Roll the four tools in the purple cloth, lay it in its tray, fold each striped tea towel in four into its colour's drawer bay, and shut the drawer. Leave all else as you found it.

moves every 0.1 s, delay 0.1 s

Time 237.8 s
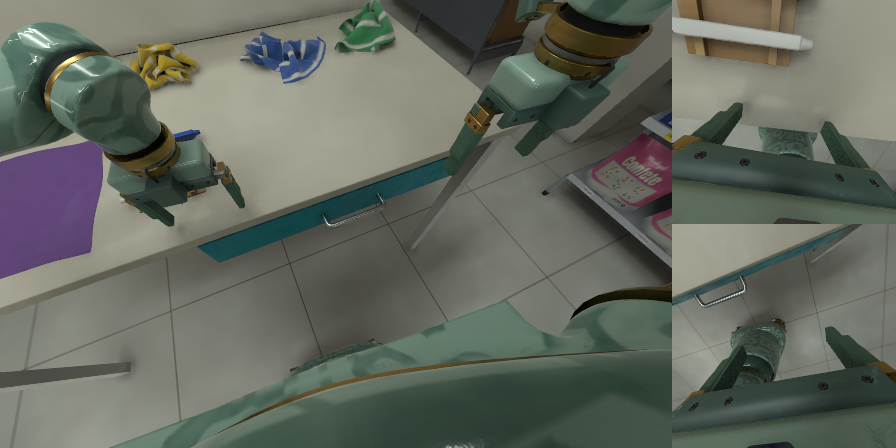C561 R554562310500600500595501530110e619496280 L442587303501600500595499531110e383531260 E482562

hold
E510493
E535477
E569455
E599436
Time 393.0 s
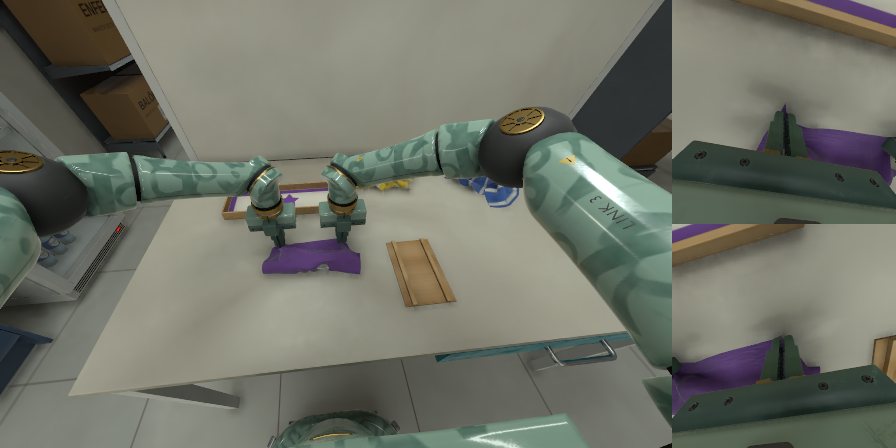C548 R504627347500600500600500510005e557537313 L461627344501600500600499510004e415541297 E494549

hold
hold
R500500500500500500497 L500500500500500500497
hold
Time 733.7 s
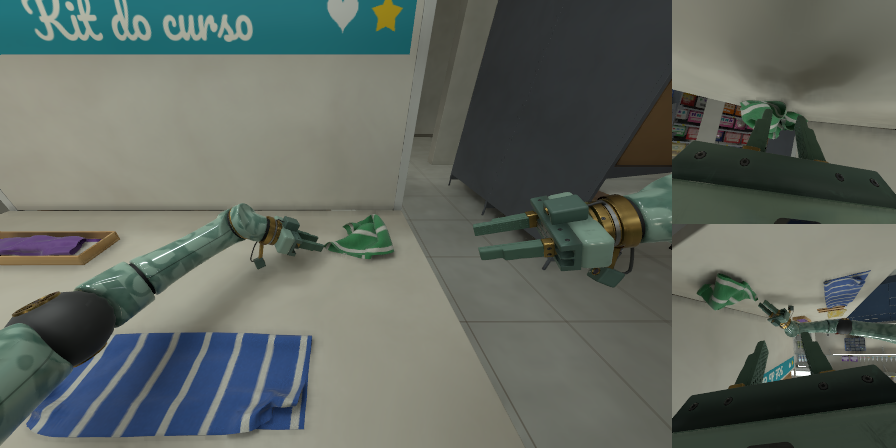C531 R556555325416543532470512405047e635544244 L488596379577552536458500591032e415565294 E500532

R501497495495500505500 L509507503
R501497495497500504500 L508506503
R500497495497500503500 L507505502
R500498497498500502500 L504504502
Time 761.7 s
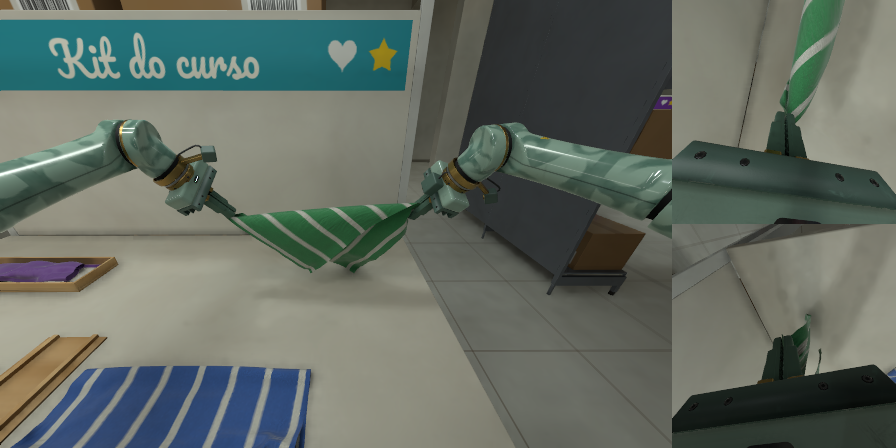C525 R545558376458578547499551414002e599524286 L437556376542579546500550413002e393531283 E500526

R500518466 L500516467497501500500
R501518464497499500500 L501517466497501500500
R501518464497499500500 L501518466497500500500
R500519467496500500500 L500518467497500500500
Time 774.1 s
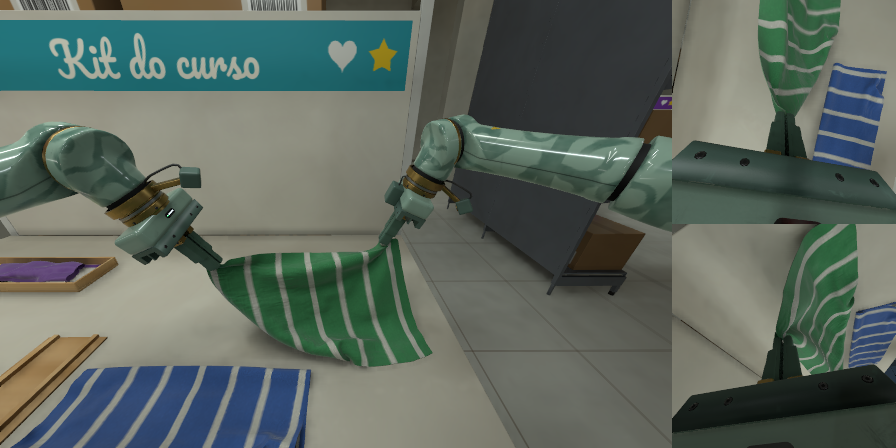C525 R525560354463592515486510401002e588517289 L447559334542588522500524403002e378530268 E500526

R510469484501497499500 L506468501498500500500
R509467483502496498500 L506467500498500500500
R509466482502496498500 L506467501498500500500
R509466482502497498500 L506467501498500500500
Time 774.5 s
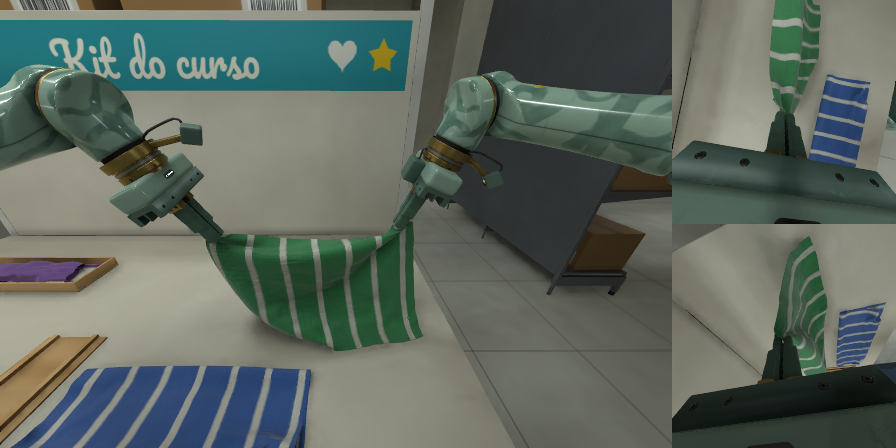C525 R530545346464592516492513401002e594509282 L450544335542589519500521402002e385521272 E500526

R509467482501497498500 L506468500498500500500
R508469483501497498500 L505469500
R507471484501497499500 L504471501499500500500
R507474485501497499500 L504475501498500500500
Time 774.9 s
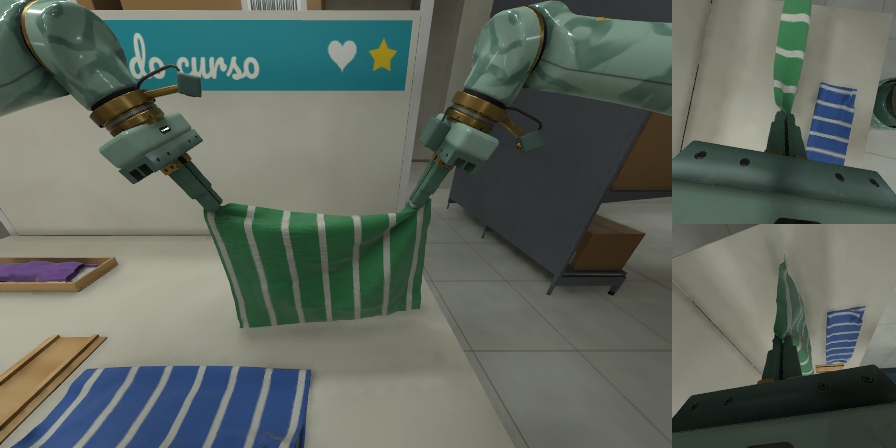C525 R533533340465592516496515401002e595504278 L452532335542589517500519402002e389515274 E500526

R506478487501498499500 L503479501
R504485491501499499500 L502485500
R502491494 L501490499
R501495497500499500500 L501495499
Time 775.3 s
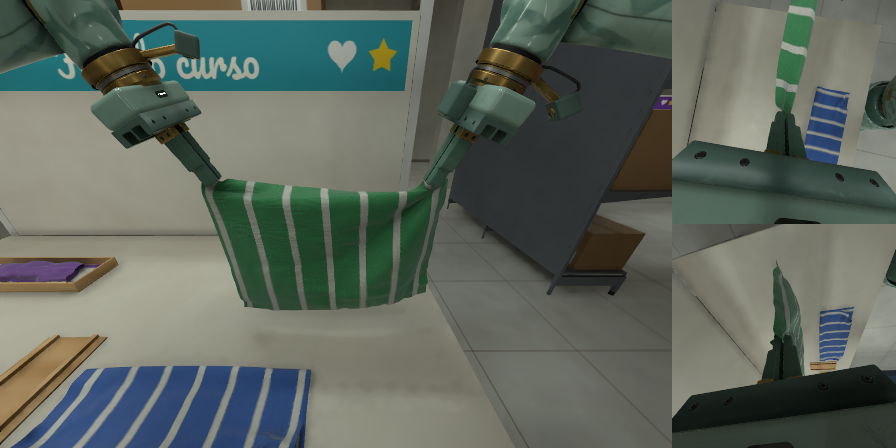C525 R536523335466593517499517402002e596500273 L453522336542589515500517401002e395509275 E500526

hold
hold
L499499499499500500500
hold
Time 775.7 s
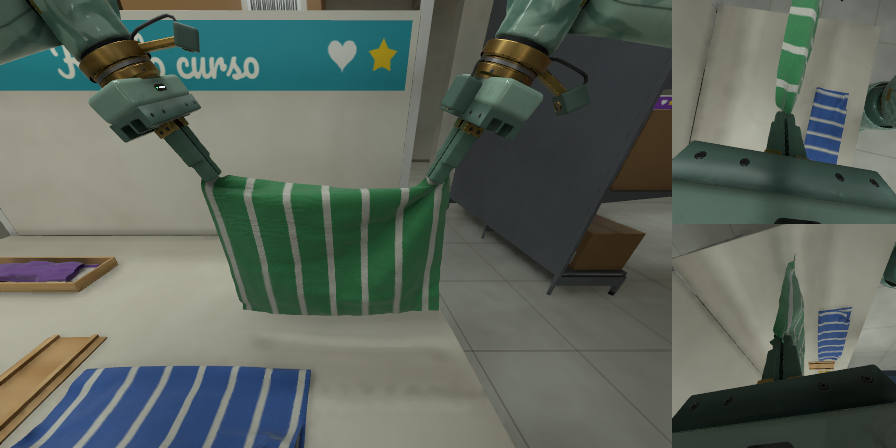C525 R536523334466593516500517401002e596499273 L454522336542589515500517401002e395509275 E500526

hold
L500500500
hold
hold
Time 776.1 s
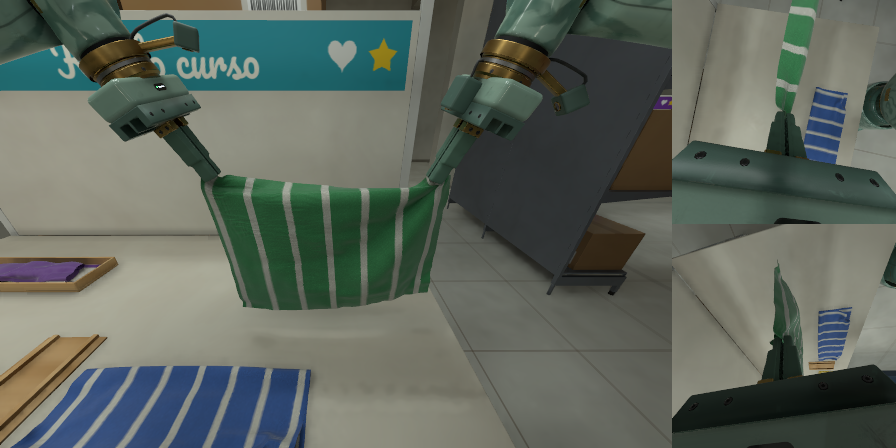C525 R536523334466593516500517401002e596499273 L453522336542589515500516401002e395509275 E500526

hold
hold
hold
hold
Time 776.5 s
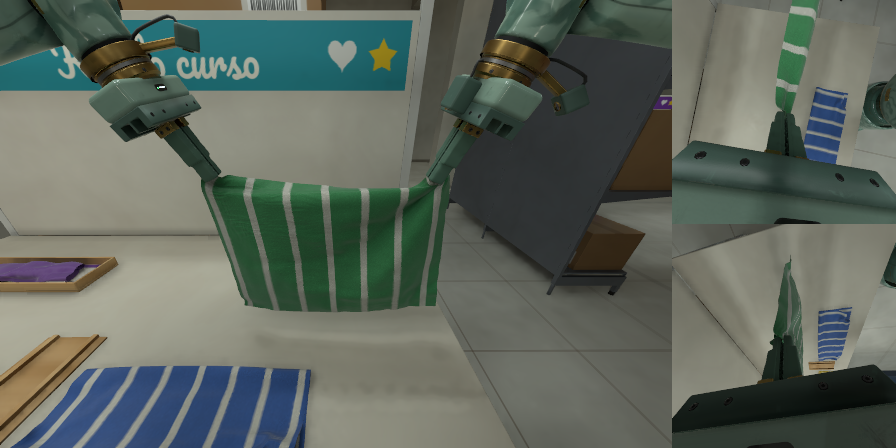C525 R536523334466593516500517401002e596499273 L453522336542589515500516401002e395509275 E500526

hold
hold
hold
hold
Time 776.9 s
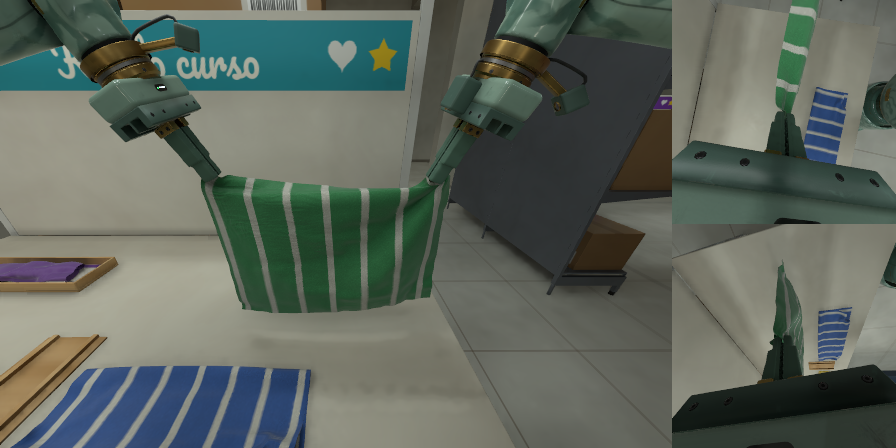C525 R536523334466593516500517401002e596499273 L453522336542589515500516401002e395509275 E500526

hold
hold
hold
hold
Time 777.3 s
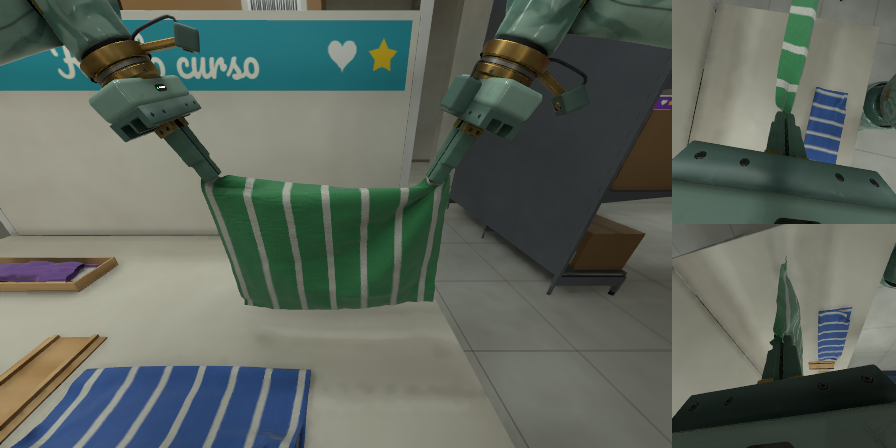C525 R536523334466593516500517401002e596499273 L453522336542589515500516401002e395509275 E500526

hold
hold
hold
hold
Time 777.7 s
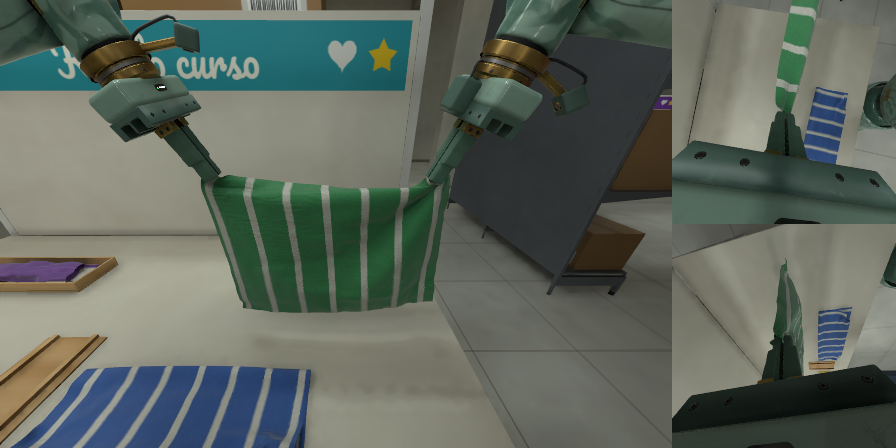C525 R536523334466593516500517401002e596499273 L453522336542589515500516401002e395509275 E500526

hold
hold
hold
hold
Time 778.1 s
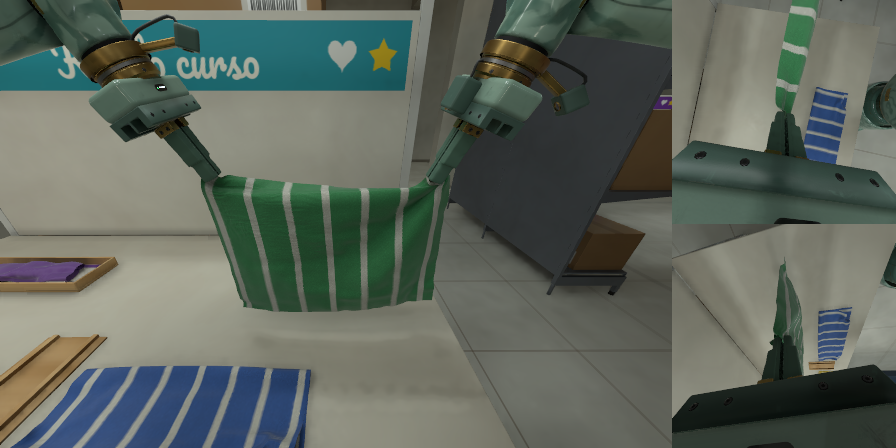C525 R536523334466593516500517401002e596499273 L453522336542589515500516401002e395509275 E500526

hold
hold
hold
R500504493 L499503492
R501510486 L498507484501500501500
